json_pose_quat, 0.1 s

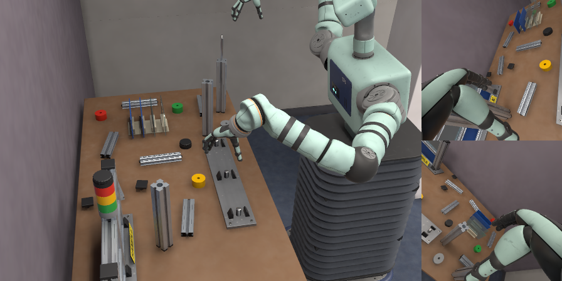R 361 -326 490, 0 0 -100, 100 0 0, 81, tips 13 -10 103, 18 89 104, 3 89 105. L 564 267 327, -1 -1 -100, -80 60 0, 81, tips 13 10 103, 18 -89 104, 3 -90 105. Base. Camera 782 1329 1142, -14 -80 -58, -99 17 0
{"right": {"position": [0.361, -0.326, 0.490], "rotation": [0.001, -0.707, -0.707, -0.002], "gripper": 0.081, "thumb": [0.013, -0.010, 0.103], "index": [0.018, 0.089, 0.104], "middle": [0.003, 0.089, 0.105]}, "left": {"position": [0.564, 0.267, 0.327], "rotation": [0.005, 0.446, -0.895, 0.002], "gripper": 0.081, "thumb": [0.013, 0.010, 0.103], "index": [0.018, -0.089, 0.104], "middle": [0.003, -0.090, 0.105]}, "base": [0.000, 0.000, 0.000]}

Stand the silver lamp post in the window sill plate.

{"right": {"position": [0.363, -0.323, 0.491], "rotation": [0.000, -0.707, -0.707, 0.000]}, "left": {"position": [0.566, 0.271, 0.325], "rotation": [0.006, 0.446, -0.895, 0.003]}, "base": [-0.001, -0.004, 0.014]}
